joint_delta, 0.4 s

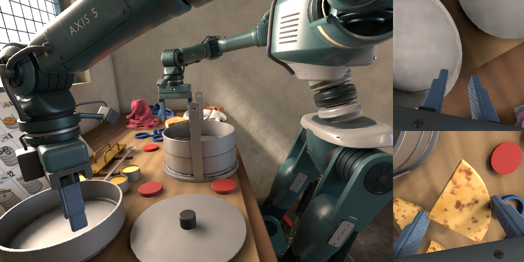R joints 82 37 -94 101 -98 83 -18, 453 -137 123, 1 0 -100, 99 -12 1, 87. L joints 95 50 -118 68 103 -68 60, 541 396 104, 0 0 -100, -70 71 0, 30. Torso joints 432. Base. Camera 333 678 306, 6 -96 -28, -100 -5 -6

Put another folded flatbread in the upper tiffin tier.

R553485536517547560562490
